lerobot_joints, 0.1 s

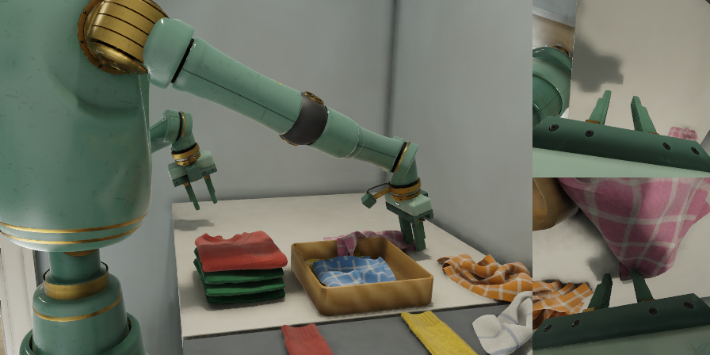R joints 65 21 -64 28 77 -66 42, 651 -347 824, 28 -6 -96, 29 96 3, 34. L joints 14 14 -49 123 50 -131 -14, 344 68 870, 33 -3 -94, 86 -39 32, 36. Torso joints 380. Base. Camera -233 -977 1222, 58 78 -24, 81 -59 1
{"right_j1.pos": 65.5, "right_j2.pos": 21.1, "right_j3.pos": -63.9, "right_j4.pos": 28.0, "right_j5.pos": 76.6, "right_j6.pos": -66.1, "right_j7.pos": 42.4, "right_grip.pos": 31, "left_j1.pos": 14.3, "left_j2.pos": 13.9, "left_j3.pos": -48.9, "left_j4.pos": 122.9, "left_j5.pos": 50.4, "left_j6.pos": -131.5, "left_j7.pos": -13.8, "left_grip.pos": 33, "t1.pos": 379.8, "forward.pos": 0.0, "left.pos": 0.0, "turn_left.pos": 0.0}

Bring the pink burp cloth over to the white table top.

{"right_j1.pos": 68.1, "right_j2.pos": 13.8, "right_j3.pos": -62.5, "right_j4.pos": 11.3, "right_j5.pos": 77.5, "right_j6.pos": -60.1, "right_j7.pos": 28.4, "right_grip.pos": 31, "left_j1.pos": 14.4, "left_j2.pos": 13.8, "left_j3.pos": -48.9, "left_j4.pos": 122.8, "left_j5.pos": 50.5, "left_j6.pos": -131.4, "left_j7.pos": -13.9, "left_grip.pos": 33, "t1.pos": 379.8, "forward.pos": 0.1, "left.pos": 0.1, "turn_left.pos": 0.0}
